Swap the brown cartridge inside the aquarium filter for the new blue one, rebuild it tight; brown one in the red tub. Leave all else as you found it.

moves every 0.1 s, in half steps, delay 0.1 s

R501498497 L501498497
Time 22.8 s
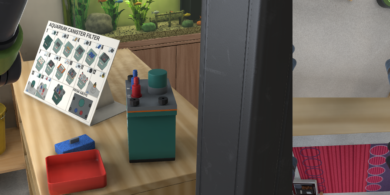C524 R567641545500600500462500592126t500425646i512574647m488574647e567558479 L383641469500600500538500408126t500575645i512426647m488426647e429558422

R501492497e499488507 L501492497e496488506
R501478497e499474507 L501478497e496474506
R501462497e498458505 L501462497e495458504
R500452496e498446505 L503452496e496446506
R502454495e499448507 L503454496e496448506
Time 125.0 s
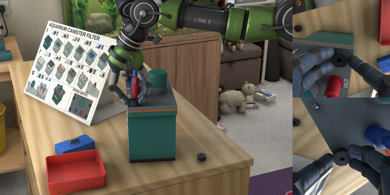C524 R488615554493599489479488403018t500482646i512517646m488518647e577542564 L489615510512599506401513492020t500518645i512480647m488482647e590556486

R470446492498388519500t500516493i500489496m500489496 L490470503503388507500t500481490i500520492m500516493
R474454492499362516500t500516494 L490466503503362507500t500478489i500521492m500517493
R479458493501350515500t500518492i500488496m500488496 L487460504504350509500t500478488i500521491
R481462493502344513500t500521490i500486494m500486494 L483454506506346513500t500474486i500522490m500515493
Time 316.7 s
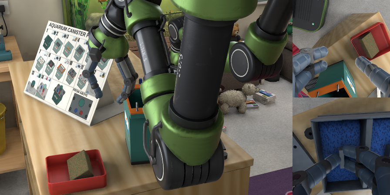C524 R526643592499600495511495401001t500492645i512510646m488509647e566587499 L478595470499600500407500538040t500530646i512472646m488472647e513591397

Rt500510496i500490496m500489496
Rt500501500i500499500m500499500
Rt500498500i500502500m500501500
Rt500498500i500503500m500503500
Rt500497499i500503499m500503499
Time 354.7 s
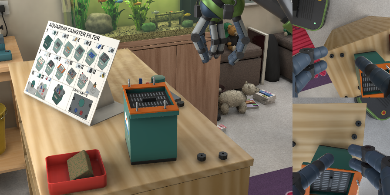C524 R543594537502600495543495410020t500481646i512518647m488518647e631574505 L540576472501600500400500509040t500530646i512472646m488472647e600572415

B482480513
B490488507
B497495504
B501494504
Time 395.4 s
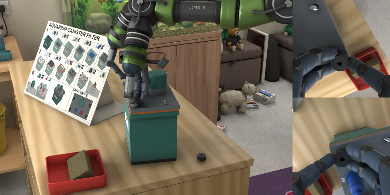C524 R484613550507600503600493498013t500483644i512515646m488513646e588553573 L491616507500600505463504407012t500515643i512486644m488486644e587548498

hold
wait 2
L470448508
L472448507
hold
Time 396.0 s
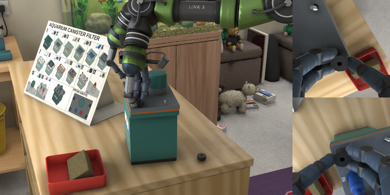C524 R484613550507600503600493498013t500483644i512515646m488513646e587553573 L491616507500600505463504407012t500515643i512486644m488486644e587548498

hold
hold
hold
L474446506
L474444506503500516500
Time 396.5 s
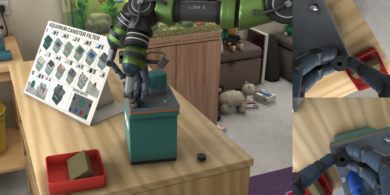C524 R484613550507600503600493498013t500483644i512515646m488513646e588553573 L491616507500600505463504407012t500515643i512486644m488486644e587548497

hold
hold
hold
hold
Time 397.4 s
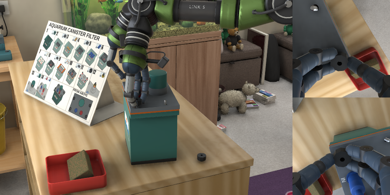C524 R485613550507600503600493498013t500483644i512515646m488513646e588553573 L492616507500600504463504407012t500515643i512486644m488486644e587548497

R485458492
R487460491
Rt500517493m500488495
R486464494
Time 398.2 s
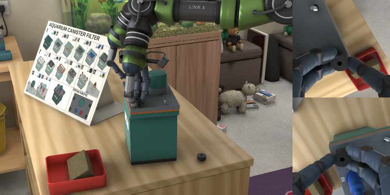C524 R485613550507600503600493498013t500483644i512515646m488513646e588553572 L492616507500600504463504407012t500515643i512486644m488486644e587548497

hold
R484464494
R481464493
hold
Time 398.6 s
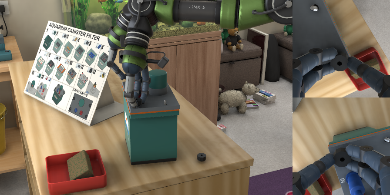C524 R485614550507600503600493498013t500483644i512515646m488513646e588553572 L492616507500600504463504407012t500515643i512486644m488486644e587548497

R481464493
R483462493 L472446507
R484462494
R484462494
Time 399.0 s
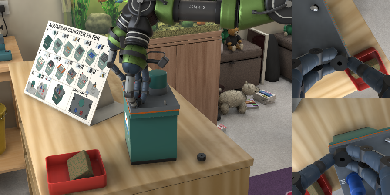C524 R485614550508600503600492498013t500483644i512515646m488513646e587553572 L492616507500600504463504407012t500515643i512486644m488486644e587548497

R483464493
hold
R484464494
R484464494
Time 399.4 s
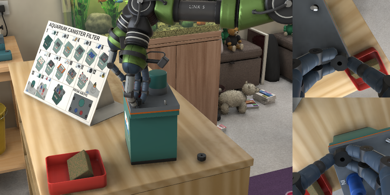C524 R485615550508600503600492498013t500483644i512515646m488513646e588553572 L492616507500600504463504407012t500515643i512486644m488486644e587548497

hold
R483464493
R483462493
R483464493
R484464494
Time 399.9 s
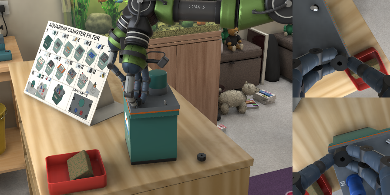C524 R485615550508600503600492498013t500483644i512515646m488513646e588553573 L492616507500600504463504407012t500515643i512486644m488486644e587548497

R484464494497500512500
hold
R484464494495500513500
hold
hold
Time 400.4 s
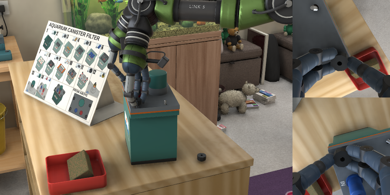C524 R485615550507600503600493499013t500483644i512515646m488513646e588554573 L492615507500600505463504407012t500515643i512486644m488486644e587548497

R484464494498500510500 L474448506
hold
hold
hold
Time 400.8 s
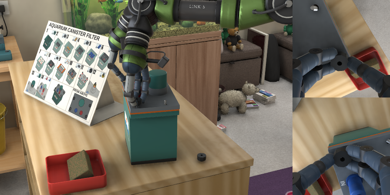C524 R485615550507600503600493499013t500483644i512515646m488513646e588553573 L492615507500600505463504407012t500515643i512486644m488486644e587548497

hold
R486462494
R486460494
Li500528486
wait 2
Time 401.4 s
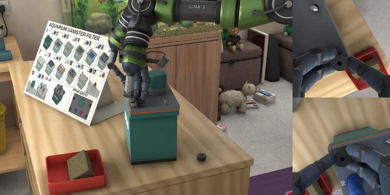C524 R485615550507600503600493499013t500483644i512515646m488513646e588554573 L492616507500600504463504407012t500515643i512486644m488486644e587548497

hold
hold
R484460494496504511500 L475448508503504516500
R484458494496510511500 L477448507503510516500
R482456495496522511500 L477450507503522516500
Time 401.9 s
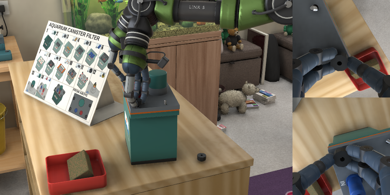C524 R485615550507600503600493498013t500483644i512515646m488513646e588553573 L492616507501600504462504408012t500515643i512486644m488486644e588549497

R482454495497536512500 L478454506502536514500
R480450494495562513500 L482462504502562513500
R475446494494586514500 L485468505501586511500
R470438492492602515500 L487472504500602509500
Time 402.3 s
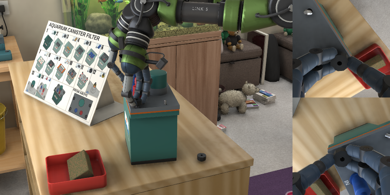C524 R485615550508600501597493476013t500483644i512515646m488513646e586552571 L491616507502600505443505418012t500515643i512486644m488486644e592553496

R463428491491608518500 L488474503500608509500
R460422490491598522500 L489476505500598509500
R457420490491584522500 L491480504500584509500
R463426491493560521500t500516494 L493482503499572507500
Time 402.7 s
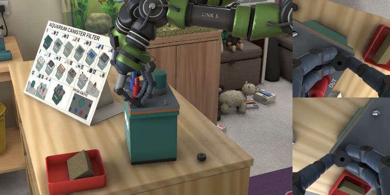C524 R485615550508600497569493428013t500483644i512515646m488513646e580544567 L491615507504600503408505461012t500515643i512486644m488486644e596557492

R454412487492536524500 L493482503501556506500
L493482503501536506500
hold
hold
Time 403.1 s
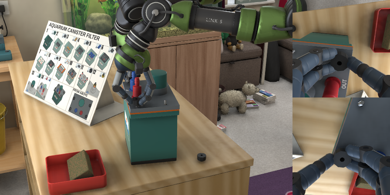C524 R485615551508600497553493415013t500483645i512515646m488513646e577541566 L491615507504600502401504490012t500515643i512486644m488486644e597558491

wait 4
L493478503
hold
hold
R451412486491498527500t500508497i500491496m500494498 L493478503501498506500t500482491i500515493m500516493
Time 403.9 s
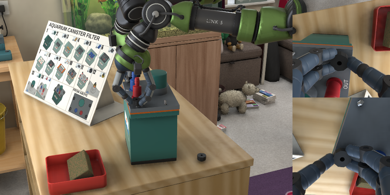C524 R485615551507600497553493415013t500483645i512515646m488513646e577541566 L491615507504600502401504491012t500515643i512486644m488486644e597558491

R454414487491494527500t500500499i500499500m500499500 L491478504501494506500t500501500i500501500m500501500
R455418486490482525500t500498500i500501500m500501500 L491478504503482507500t500501500i500499500m500499500
R459424489491466522500t500497500i500502500m500503500 L493478503505464506500t500502500i500498500m500498500
R467434491487438519500t500497500i500503499m500504499 L494474501511426504500t500503500i500497500m500497500
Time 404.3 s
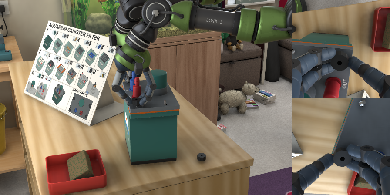C524 R485615550507600496559492420018t500481645i512518647m488515646e579543567 L491615507504600503402504483017t500518643i512483645m488484645e597558491

R475444494485414516500t500493501i500507500m500510500 L494470501514388502500i500497500m500497500
R482452495484396517500i500507500m500511500 L491462500516360501500t500502500
R485458496484388517500 L487454502515346504500t500501500
R485460496488386517500i500503500m500504500 L481446502513342509500
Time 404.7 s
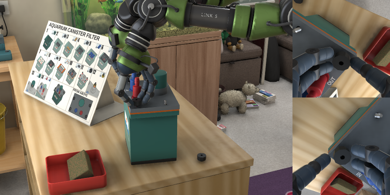C524 R485614550510599492591488460033t500475645i512524646m488525646e585550572 L492615507503599512433511426024t500522643i512481645m488481645e593554493

R484460494493392517500 L474438506511348513500
R482462495496420515500m500499500 L469436504506388517500
L465434506504436518500t500499499
Lt500498500
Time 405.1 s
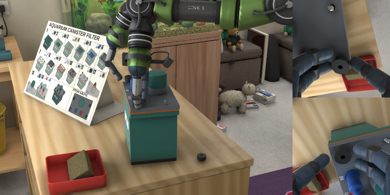C524 R484614550511599495599489507034t500474646i512525646m488525646e586553575 L493616507497599512495512401024t500521643i512480645m488480645e586548496

hold
Lt500499500m500501499
hold
Rt500505500i500492500m500493500 Lt500500503i500501502m500501502
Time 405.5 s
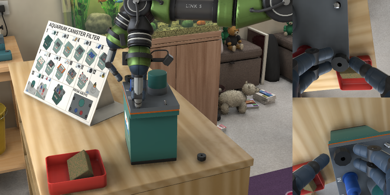C524 R485615550512599495599489509034t500474646i512525646m488525646e586553576 L493615507496599512498512401022t500520643i512480645m488480644e585547496

Ri500490500m500490500 L464438508505502520500t500501503
R482458495497504512500t500505500i500494500m500494500 L464440508505504520500t500500502i500502501
R482458495497508512500t500505500i500495500m500496500 L466442508504508518500t500496500i500504500m500504500
R484458494496518511500t500505500i500497500m500501500 L469444506502518519500t500492497i500506498m500506498
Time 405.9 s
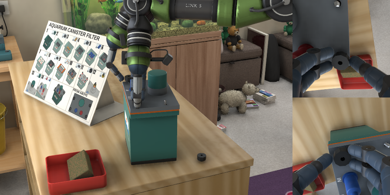C524 R485615551511599494599489508021t500480646i512518647m488518646e587553576 L492615507496599513496512401021t500520646i512482647m488481647e585547496

R484460494496532511500t500504498i500496499m500496499 L471446505502532517500t500476489i500518493m500518493
R485460496496554511500t500517493i500487495m500486495 L474452506502554517500t500467480i500525487m500526487
R485460496495580509500t500528485i500478490m500476490 L477456507500580513500t500470483i500522490m500525489
R485456496494602510500t500529484i500477489m500476489 L479460508502604513500t500469482i500522489m500527487
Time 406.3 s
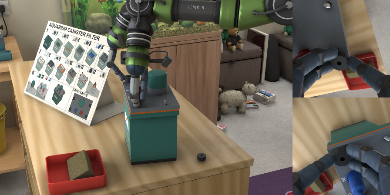C524 R485615551510599492598488483015t500483644i512514646m488515646e587553574 L492615506499599513472512405013t500515643i512488644m488483646e588550495

R482452495493616512500i500478490m500478490 L479464508501618511500i500520491m500528487
R481448493491622513500t500527486i500479491m500479491 L482466509501622511500t500470483i500519491
R476440492492624515500t500526486 L485468510499624512500i500518492m500527487
R471434490490624516500i500480491 L486468511499624512500t500471484
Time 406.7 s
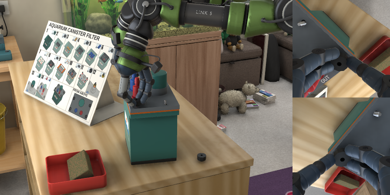C524 R485615551504599486568487428013t500484644i512514645m488515646e585550571 L492615506508599511421513441012t500516643i512489644m488483646e593554492

R464424486489624519500t500526487m500480491 L486468513501624511500
R460418486488604521500 L486468513501604511500
R460418486492568524500t500527486i500479491m500479491 L488468512503568510500t500472485i500516492m500526488
hold
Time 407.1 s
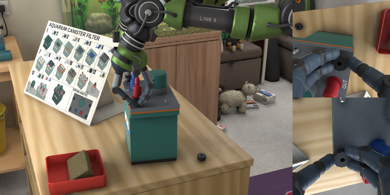C524 R486615551497599486520487403013t500484644i512514645m488515645e580545569 L491615506512599506401513491012t500515643i512489645m488483646e594555490

Lt500473486i500516493m500525488
L490468511t500474486i500515493
hold
Lt500474487
R464424491 L491470504502500508500
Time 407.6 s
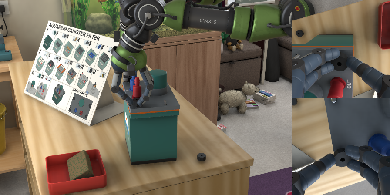C524 R486615551496599488512488401013t500484644i512514646m488515646e578543568 L491615506512599505401513500012t500516643i512489645m488483646e594555490

hold
hold
Ri500478490m500478490 L492468506
R466426490493500523500 L491468504
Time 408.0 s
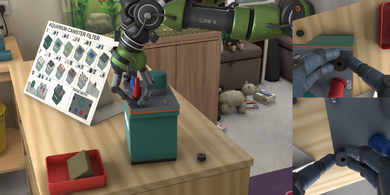C524 R486615551495599487512488401013t500484643i512514646m488515646e579544568 L491615506513599505401513500012t500515643i512489645m488483646e594555489

hold
hold
hold
Rt500524488i500479490 Lt500475488i500514494
R461424488493496521500t500512495i500489496m500489496 L490468507503498510500t500488495i500507497m500512495
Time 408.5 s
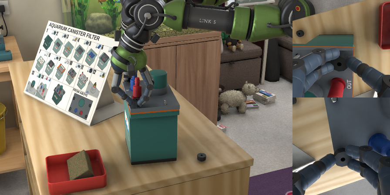C524 R486615551494599487512488401013t500484644i512514646m488515646e580545568 L491615506513599505401513499012t500515643i512489644m488483646e594555489

R455420486493492521500t500499500i500500501m500500501 L489466510503494510500t500501500i500500501m500500501
R458422487493480519500t500499500i500502500m500502500 L489466510503482510500t500501500i500498500m500498500
R462428490496464520500t500498500i500503500m500503500 L489468510503466510500t500502500i500497500m500497500
R464436491498436519500t500498499i500504499m500504499 L488468508503436510500t500502500i500496500m500496500
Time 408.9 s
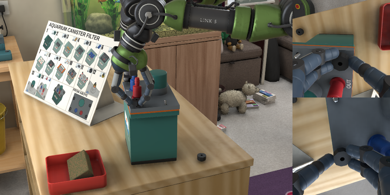C524 R486615551496599486517487402018t500481644i512516647m488517647e579544568 L491615506512599506401513494017t500519644i512488645m488482647e594555490

R467442491500408518500t500494500i500508500m500507500 L487466506504406509500t500506500i500490501m500494500
R472448492500386518500t500492501 L487464506504386509500t500508501i500487501
R474452492502376517500t500492501 L485460505503376512500t500508501i500488501
R478460495501374515500t500498501i500503500 L482458504503372512500t500503501i500494501
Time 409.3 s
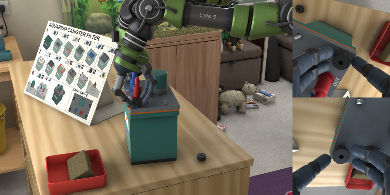C524 R485614550503599486561487422031t500475644i512523646m488523646e582548570 L492615507509599512415513449031t500525644i512478646m488476646e593555491

R480464494502374514500 L477452502504372513500t500500501i500499501
R483466493502374514500m500501500 L471444505506372517500
R483468493502380514500 L468436507507380519500
R484466494501412515500 L466434508505412520500
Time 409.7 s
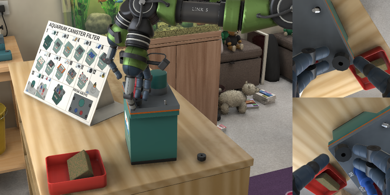C524 R484614550510599492599489488034t500474645i512525646m488525647e586552574 L492615507498599514476513404034t500526646i512475647m488475646e588549495

R485464496500450513500 L465432506
hold
L463434507505494520500
R484460494
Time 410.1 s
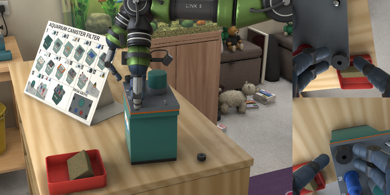C524 R484614550511599495599490509034t500474645i512525646m488525647e586553575 L492615507495599512497512401034t500526646i512475647m488475646e585547496

hold
hold
R482460495t500508500i500492500m500492500 Lt500495500i500505500m500508500
R483460497496502511500t500504499i500497499m500497499 L467440509502504519500m500510500
R483460497496506511500t500518494i500486496m500485496 L467442509502508519500t500495500i500506500m500505500
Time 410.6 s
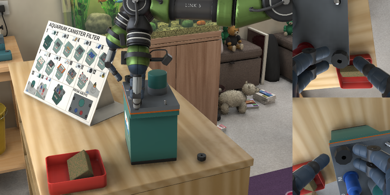C524 R484614550511599495599489509028t500477645i512522646m488522647e586553575 L492615507495599513498512401029t500524646i512477647m488478647e585546496

R483460497496512511500t500504500i500496500m500495500 L469442508502514519500t500495500i500506500m500505500
R482460495496524511500m500501501 L469446506502524519500t500495500i500505500
R482458495496540511500t500507498i500494499m500492498 L471448505503540516500t500490496i500508497m500508497
R483458497494568512500t500525486i500481491m500479490 L476456505502566514500t500480490i500515493m500516493
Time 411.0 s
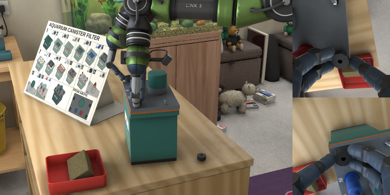C524 R485615551512599494599489501019t500482645i512518646m488519646e586552575 L492615507496599512489512401018t500519646i512482647m488483647e586548496

R483456497494594512500t500536475i500471485m500469484 L478460504502592513500t500478489i500517492m500518492
R480452496493612512500t500533478i500474487m500473486 L480464505499610512500t500480490
R480446494493620512500t500534478i500472486m500470485 L482466504499620512500t500476488i500520492m500521491
R476440492492622515500t500534478i500470485m500469484 L485468505499622512500t500475487i500521491m500522490
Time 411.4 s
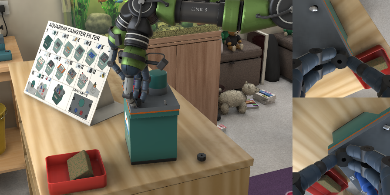C524 R485615551508599488588487454012t500486642i512515645m488516645e586551573 L491615507503599513444513418014t500516644i512484646m488485646e591552494

R472434489490624516500t500535477 L487468506499624512500t500474486m500523490
R467426487489624519500 L487470506499622512500t500475487
R459418484488618521500 L487470506499616512500m500521491
R457416485489586523500 L487470504501584511500t500476488i500520491
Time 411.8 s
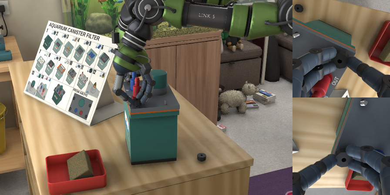C524 R485615551500599485540487409012t500486642i512515645m488516645e580546569 L491615507510599509405512471013t500516644i512485646m488486646e594555491

Rt500534478i500471485 L487470504500548509500
L488470503502520508500t500478489i500519492m500520491
L488468503t500479490i500518492m500520491
Lm500519491
